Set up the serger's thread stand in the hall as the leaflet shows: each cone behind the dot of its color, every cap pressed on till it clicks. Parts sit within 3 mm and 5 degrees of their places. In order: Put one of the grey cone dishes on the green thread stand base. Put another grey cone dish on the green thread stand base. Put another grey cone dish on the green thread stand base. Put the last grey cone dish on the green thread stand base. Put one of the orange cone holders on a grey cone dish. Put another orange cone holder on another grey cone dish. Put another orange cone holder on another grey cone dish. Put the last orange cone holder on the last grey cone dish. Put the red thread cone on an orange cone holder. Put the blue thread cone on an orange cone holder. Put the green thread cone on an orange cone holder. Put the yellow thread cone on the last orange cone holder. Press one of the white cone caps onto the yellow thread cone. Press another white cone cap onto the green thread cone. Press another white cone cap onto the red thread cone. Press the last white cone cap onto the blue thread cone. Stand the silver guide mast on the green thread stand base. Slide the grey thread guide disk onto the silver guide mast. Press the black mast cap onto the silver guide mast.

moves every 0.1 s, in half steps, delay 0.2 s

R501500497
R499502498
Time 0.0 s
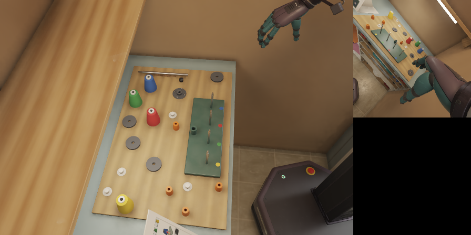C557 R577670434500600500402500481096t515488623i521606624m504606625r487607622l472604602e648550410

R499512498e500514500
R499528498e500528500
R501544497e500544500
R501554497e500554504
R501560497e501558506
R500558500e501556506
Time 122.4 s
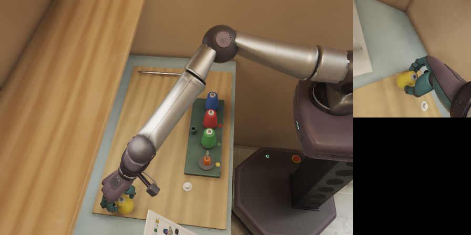C557 R446722317500600500416500446046t515516625i524577625m506577626r490540566l479539560e522633394

Rt500502500i500499500m500499500
Rt500508499i500497500m500496499r500500499l500501499
Rt500505500i500495500m500495500r499500500
Ri500495500r499500500
Rt500502500i500499500m500499500
Rt501511497i500498499m500498498r500500498l501500499
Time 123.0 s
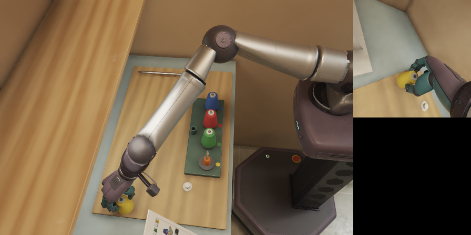C557 R446722317500600500416500446036t515521625i524572626m506572626r490540566l478540559e522633394

Rt502517496i499494499m500495498r501500497l501500497
Rt501517495i499492498m500493497
Rt501516496i499490498m500491497r500500497l501500498
Rr500500497l500500498
Rm500491498l500500498
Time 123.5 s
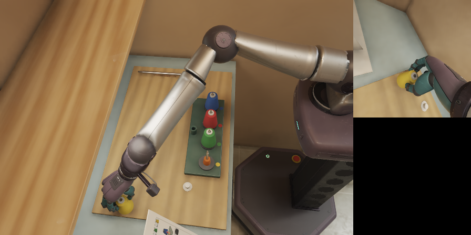C557 R446722317500600500416500446033t515524624i524573625m506572625r490540562l479540556e522633394

Rr500500497l500500498
R504486502
R504476502r500501497l500501498
R501468501
R501468501
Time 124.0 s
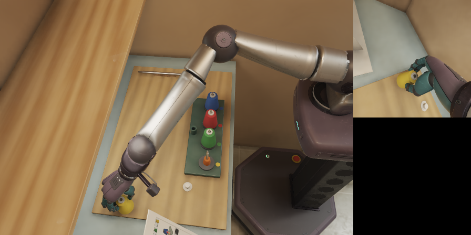C557 R446720317500600500416500446033t515524624i524573625m506572625r490540558l479540553e523632394

R501478501r499501499l500501499
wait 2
Rr500502499
hold
R506496503
R525486515500502500500
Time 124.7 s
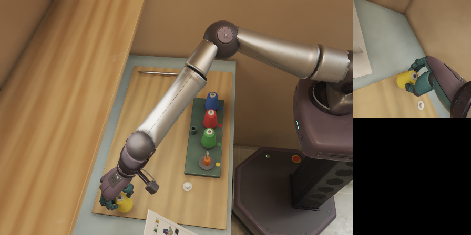C557 R446717317500600500416500446033t515524624i524573625m506572625r490543556l478542551e523631394

R550474528500506500500
R577462543500512500500
R600456552500514500500
R609452557500516500500
R612452560500516500500
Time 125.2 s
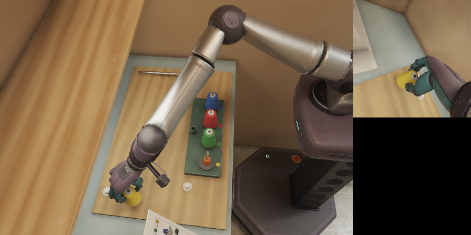C557 R460710324500600500412499452033t515524624i524572625m506572625r490543556l478542551e529617400

R612452560500516497500
R612452560500516497500
R611452558500516497500e579420533
R611454558500516500500e585424530
R611454558500516500500e592426527
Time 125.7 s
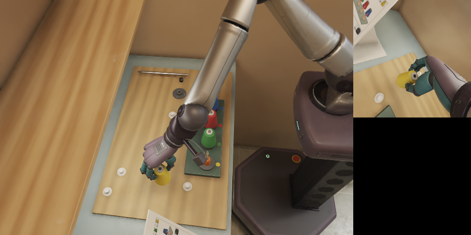C557 R482700336500600499407500463033t515524624i524572625m506572625r490543556l478542551e545594408

R611454558501516499500e601426518
R607460557501514499500
R600470552501514499500
R582488542501512499500
R561504531499508499500
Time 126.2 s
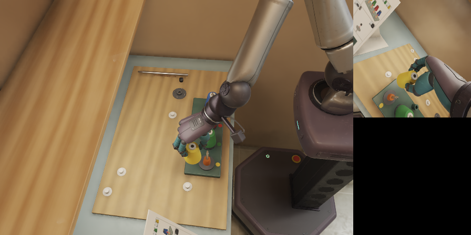C557 R508691350499600500403499475033t515524624i524572625m506572625r490543556l478542551e568578411

R535508517499504499500
hold
R504500502
hold
hold
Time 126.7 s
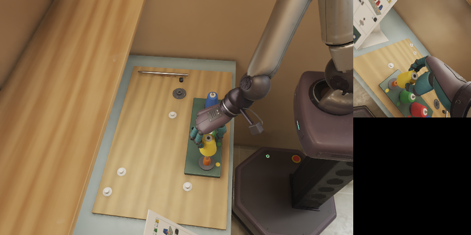C557 R514692353500600499402500478033t515524624i524573625m506572625r490543556l478542551e573575412

R501520501
R503542500
R503566500e419570545
R503576500e412584546
R503570500e422582536
R503558500e441568524
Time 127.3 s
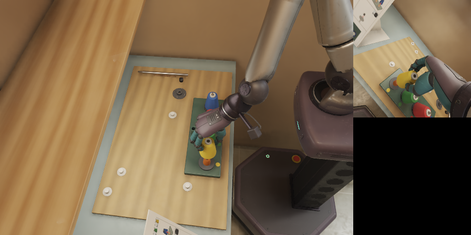C557 R514700353500600499402500478033t515524624i524573625m506572625r490543556l478542551e561586418

R503546500e455554517
R501538501e464548511
R501534501e470544509
R503530500e474536507
R503520500e483524505
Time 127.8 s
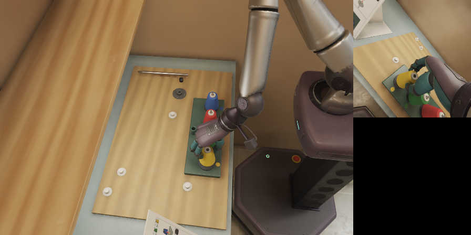C557 R514713353500600499402500478033t515524624i524572625m506572625r490543556l478542551e551599423

Re493512501
hold
hold
hold
Rt501512498i499493499m500493498
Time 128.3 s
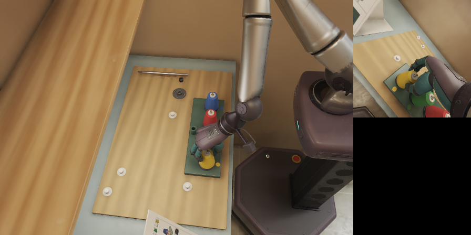C557 R514716353500600499402500478033t515524624i524572625m506572625r490543556l478542551e549602423

R501494501t500504499i500498499m500498499
R501478501t500499500i500501500m500501500
R503464500t500497500i500504500m500503500
R503458500t500496500i500505500m500505500
R503462500t500496500i500503500r500499501l500500501e530460489
R501476501t500497500r500498503e521476494
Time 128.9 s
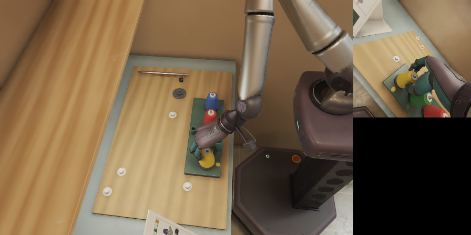C557 R514711353500600499402500478040t515520624i524576625m506575625r490543556l478542551e553596422

Rt500498500r500497504l501498505e509490498
Rr500499506l500499503
R503498500
R503498500r500500502l500500502
Rr500500502
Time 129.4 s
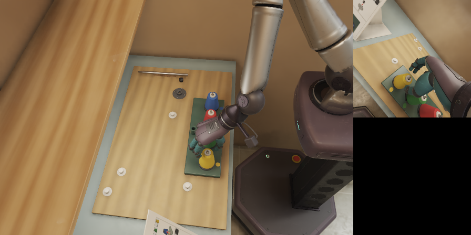C557 R514708353500600499402500478045t515517624i524577625m506577625r490540562l478540555e555592421

Rt500496501i499504501m500496498r500500502
Rt500488502i496514502m499480487r500500502
Rt500479500i495521500m499472472r500500502l501500501
Rt501478498i493518498m500474459
Rt500483497i494514496m501488466l500500501
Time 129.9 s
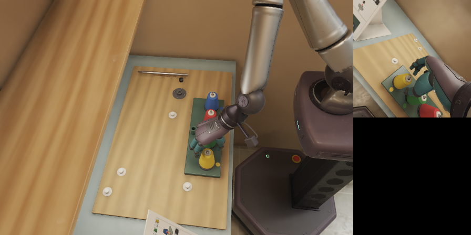C557 R514708353500600499402500478055t515504626i521592627m505556610r490540565l478540557e555592421

Rt500491498m501496481l500499501
Ri499504499m501499492
hold
Rm500500499l500500501
R501500499t500509502i500495502
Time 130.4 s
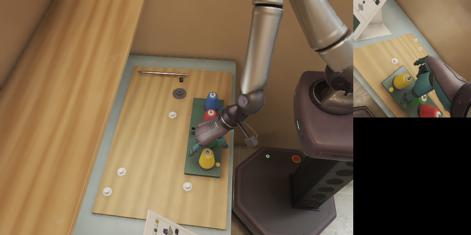C557 R514708353500600499402500478072t515488623i515607623m506543574r490540566l478539559e555592421

R489502485501504501500t500516501i500488502
R474504469501510504500t500515499i500489501
R462506456500512506500t500510495i500488496l501500500e449532468
R461508452498512507500t501510489i500489490e448536467
R468512459500510506500t501511485i501486483e453536473
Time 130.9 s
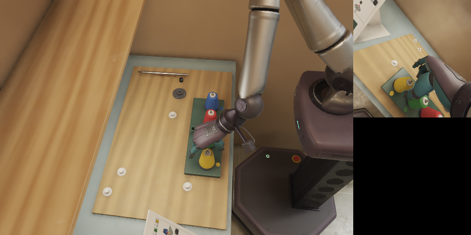C557 R510709348498600500402498482047t515505622i515591624m506544574r490540566l478539560e550595417

R477518469500508506500t501510488i501489487
R477538472500508506500t501512493i501490493
R473560468500510506500t501508497i501491498
R469576463500510506500t500504499i500495500
R468580462500510506500i501495500e435590456
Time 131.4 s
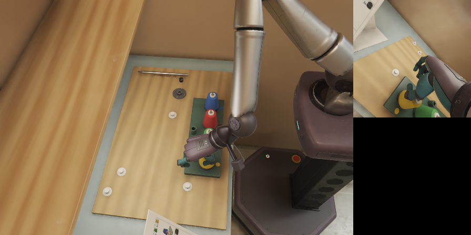C557 R503716340494600500401494490020t517523607i517571608m506544574r490540566l479539560e538606411

R474566469500508506500e451578464
R483548478500506503500t500502500e467558473
R491526490500504503500t501504500i500499500
Rt501501500
Rt500501499i500497499m500500499r500500499l500500499
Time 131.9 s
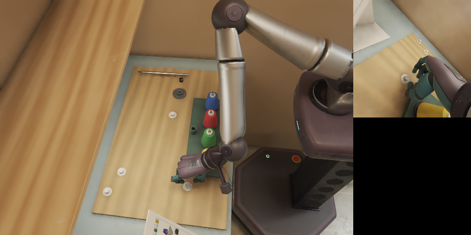C557 R497730334492600500400492496014t517526607i518567608m506544574r490540566l479539560e528621403

R503498500t500502500i500499500m500500499r500499500l500499500
Rt500502499i500498499r500500499l500500499
R503500500t500501500i500501500m500500501r500500501l500500501
R501510501
R501524501
R501532501
R503532503r500500499
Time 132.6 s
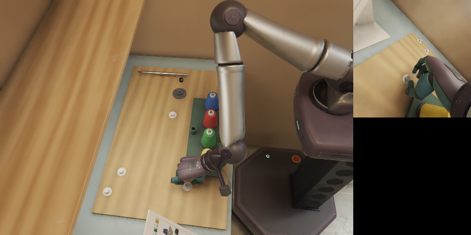C557 R497731334491600500400491496012t517528606i518566607m506543574r490540567l479539560e527623402

R501520501
hold
hold
Rt500504500i500496500
Rt500505500
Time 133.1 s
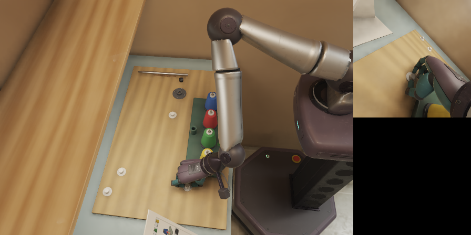C557 R497736333491600500400491496012t517528606i518566607m506543574r490540566l479539560e526627402

Ri500496500
Ri500495500
Rt500501500
Rt500499499i500499499
Rt501505497i501494497m500500498r500500498l500500498
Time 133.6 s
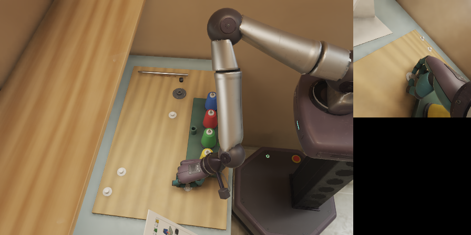C557 R497736334491600500400491496005t517532606i518561608m506543574r490540566l479539560e526627402

Rt502511494i502489494m500500497r500500497l501500497
Rt502513494i503488493m500500497r500500497
Rm500500497r500500497l501501497
Rt501515493i502486493m500500497r500500497
Rm500500497r500500497l500500498
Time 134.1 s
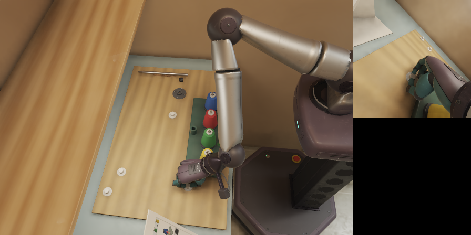C557 R497736334491600500400491496003t518533605i520559607m506543571r490540563l479539557e526627402

Rm500500497r500500497l500500498
R501488501
R501478501m500500497r500501497l500501498
R501470501
R503470503t502513493i503487493m500500497l500501498e509480510
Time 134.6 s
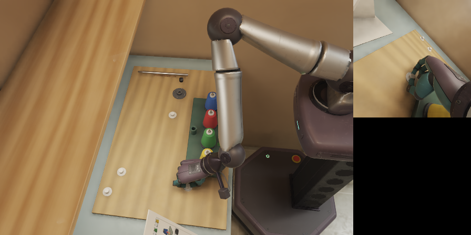C557 R496735334491600500400491496003t517534606i518559608m506543567r490540559l479540554e526625402

R501478501m500501498r499501499
Rl500501499
R503496500m500501499r500502499
Rt503509495i493491494
Rt503505497i492495496
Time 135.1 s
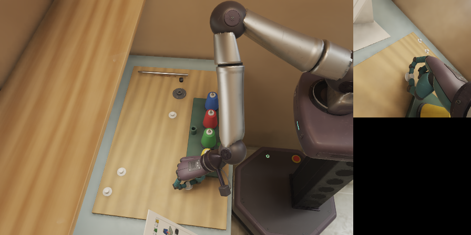C557 R497731334491600500400491496002t516534606i527558608m506544563r490542556l478541551e528622403

R503496503t504505498i496494497
R511478512500504500500t502504498i501495498
R520456522500510500500i501495497
R532428535499518501500
R540410547500522500500t500506498i501494497e545424532
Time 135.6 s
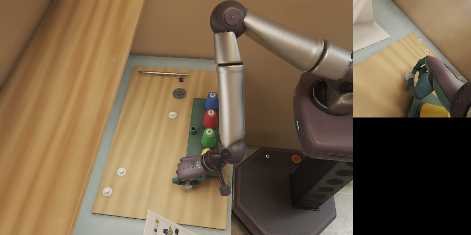C557 R497729335491600500400491497003t520533606i519559608m506545563r490543556l478542551e529619404

R549404556500526500500t500507497i501493497
R553410563500530500500t500509496i502491496
R554426562500530500500t500510495i502490495
R550446557500528500500t501512494i502489494
R541476544500522497500t501513494i502488493
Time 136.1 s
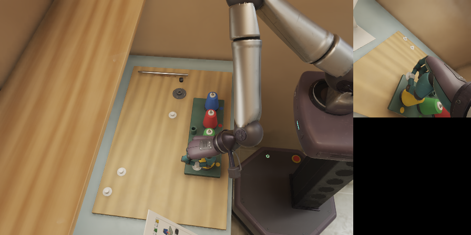C557 R507710346491600501402491516003t519533606i519559608m506545563r490543556l478542551e541601410

R527498532501516499500
R516508518501510499500
hold
hold
hold
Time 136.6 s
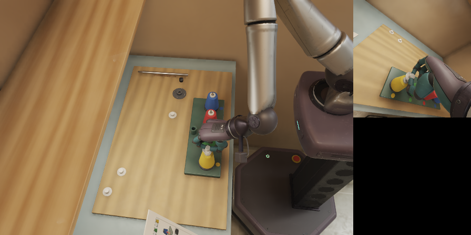C557 R514706354492600503405491530003t519534606i519559608m506545563r490543556l478542551e544598412

hold
R503508500e491512505
R503516500
R503522500
R501522499
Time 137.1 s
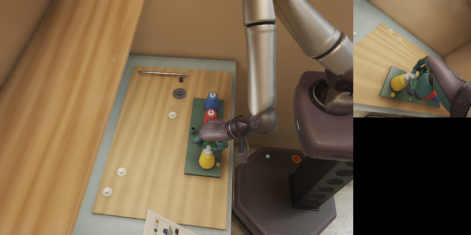C557 R514707354492600503405491530003t519534606i519559608m506545563r490543556l478542551e543599412

R503522500
R503522500
R504522502
R504522502
Ri502486492
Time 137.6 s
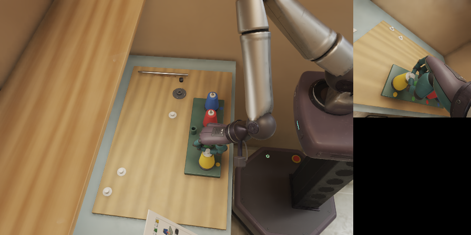C557 R514712353491600503405491530003t519534606i519560608m506545563r490543556l478542551e540603411

R503518500t500513494i502485492
hold
Rt500513494
hold
hold
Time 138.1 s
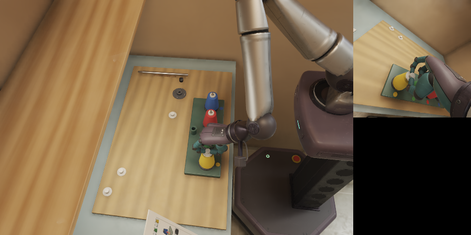C557 R514712354491600503405491530003t519534604i526560607m506545563r490543556l478542551e540604411

R503510497
R501502499t501510496i495487494
R501500499t500503499i497495498
R501496499t500499500i500501500
R501478499t501496501i502503499
